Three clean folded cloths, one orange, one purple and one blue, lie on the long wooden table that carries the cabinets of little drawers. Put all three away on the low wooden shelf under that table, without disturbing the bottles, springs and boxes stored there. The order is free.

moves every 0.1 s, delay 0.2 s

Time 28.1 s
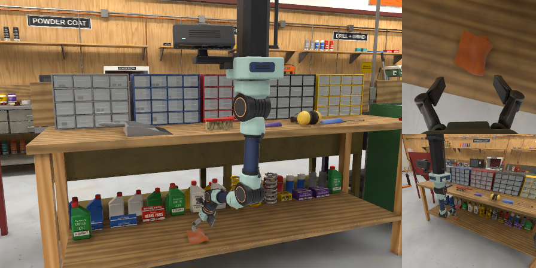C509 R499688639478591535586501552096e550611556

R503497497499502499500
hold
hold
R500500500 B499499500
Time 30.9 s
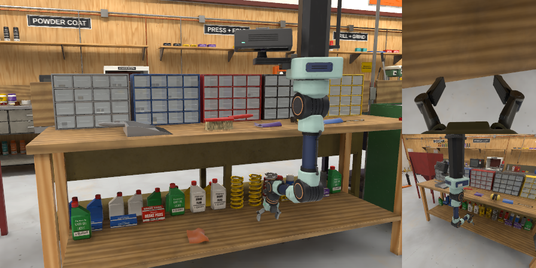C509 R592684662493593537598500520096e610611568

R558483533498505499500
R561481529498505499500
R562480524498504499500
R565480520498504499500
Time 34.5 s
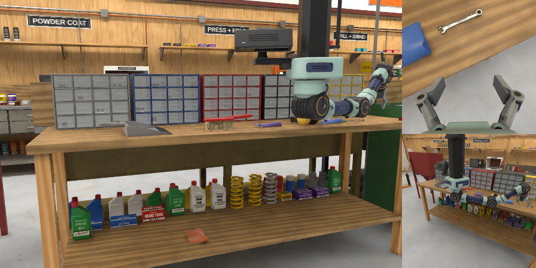C509 R731532691503587550600495501096e680526624

R446493537502474498500
R448504533501476499500
R459522523499482502500
R472535514497489504500
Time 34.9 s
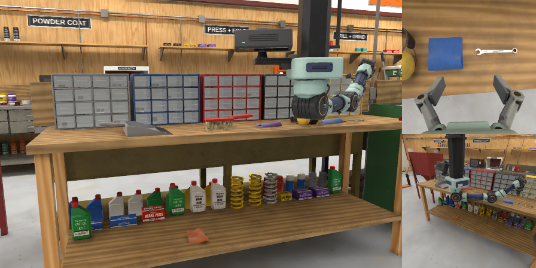C509 R706529709486586549591492541096e672522633

R485537505496495505500
R491530501496498504500
R497516500498499502500
R499506500
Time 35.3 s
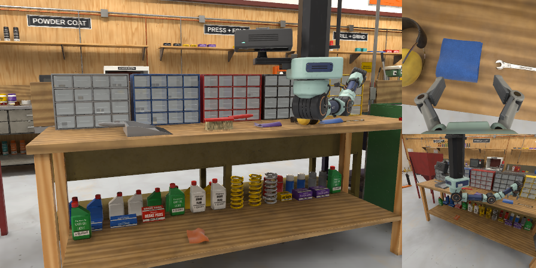C509 R700542711478587543588499548096e669529636

hold
hold
R492509507498499502500
R485518514496497504500
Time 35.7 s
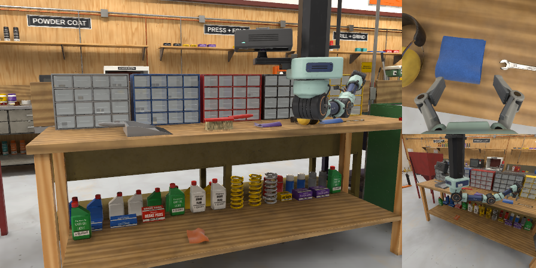C509 R699544711477587543588500548096e669530636

R484523514496497503500
R489522509498498502500
R495519503
R499514501
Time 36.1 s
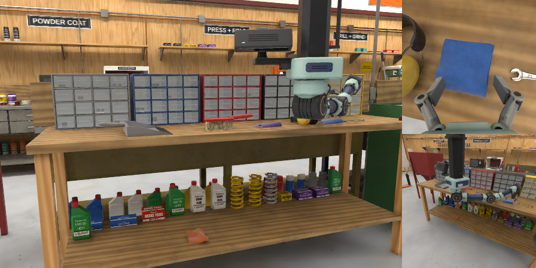C509 R694552716472588538586506551096e666529638

R500511500
R500508500
R500505500
hold
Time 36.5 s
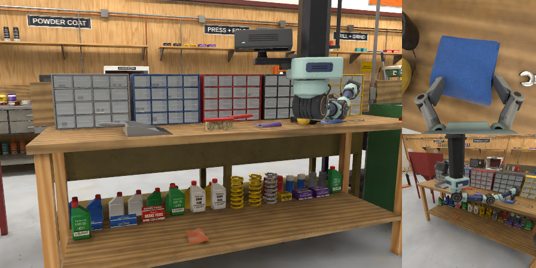C509 R694557716471588538586506551096e665533638

hold
hold
hold
R500503500499500500500
R500504499499500501500
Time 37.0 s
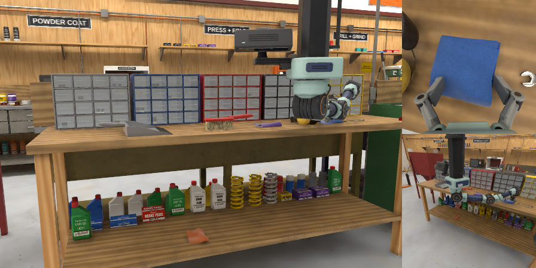C509 R694557716471588538586506551096e665533638

hold
R500504499499500500494
R499503499
R498503498499501501490
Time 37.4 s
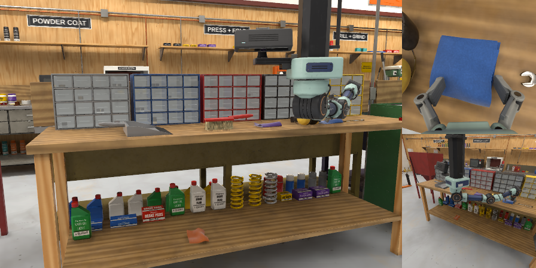C509 R694557716470588537585507551096e666531638

R497503498500500501490
R496504498500500501490
R496504498499500502490
R497504499499500502490
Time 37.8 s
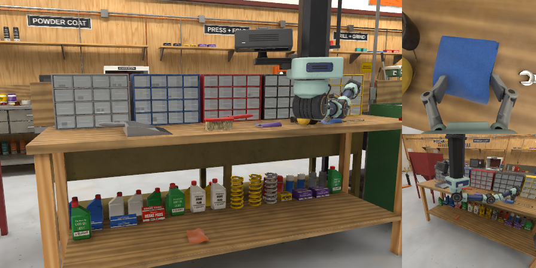C509 R694555716471588537586507551082e666532638

R496504499499500501490
R495504498499500501490
R495504498498500502490
R497504498498500502490
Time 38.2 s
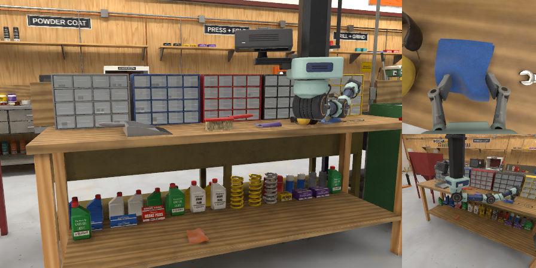C509 R693554715470588537586509551068e666531638

R497504498498500503490
R496504498498500503490
R496504498498500503490
R495504498498500503490
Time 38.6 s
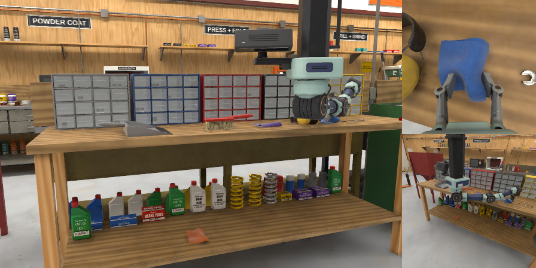C509 R693554715467588535585512551050e666528638

R495503498499500502490
R495504498499500501490
R497504498499500500490
R498504499499500500490
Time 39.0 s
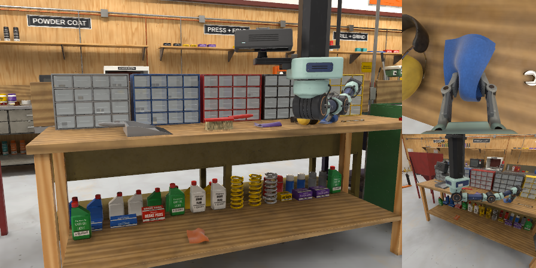C509 R691553715465587534585514550037e666527638

R499505499500500500490
R500505499500500500490
R500505499500500500490
R499505500499500500490
